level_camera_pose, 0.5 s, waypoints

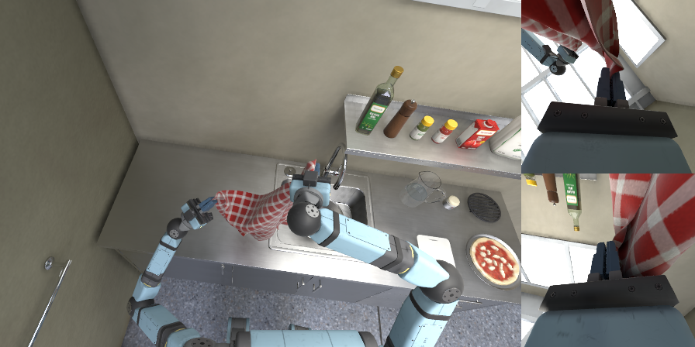R 204 635 410, 30 26 92, -94 27 23, 2. L -86 904 439, 70 -62 36, -58 -19 79, 2. Camera 2255, 8 85 53, 100 -9 0
R551659353530526592406527523002 L478726360570438536442481579002

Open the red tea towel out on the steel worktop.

R537684346510534594411545493000 L432716368566450556425448542000
